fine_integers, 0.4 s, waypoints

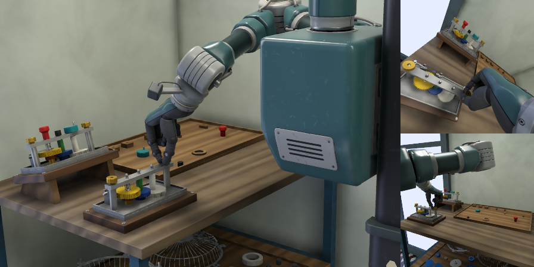R 444 -6 93, 0 0 -100, 99 -11 0, 0, tips 17 37 123, 17 54 123, 7 45 72, -10 41 64, -22 41 58. Camera -473 955 518, 62 -73 -27, -77 -64 -3
44390,-604,9302,-23357,-20973,-39,0,1717,3694,12293,1726,5399,12342,684,4456,7194,-983,4128,6385,-2200,4071,5772

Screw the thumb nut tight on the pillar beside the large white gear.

44358,-1419,9231,-23452,-20908,29,1400,1578,2590,12432,1451,6619,12512,683,4450,7195,-993,4143,6335,-2162,4069,5767
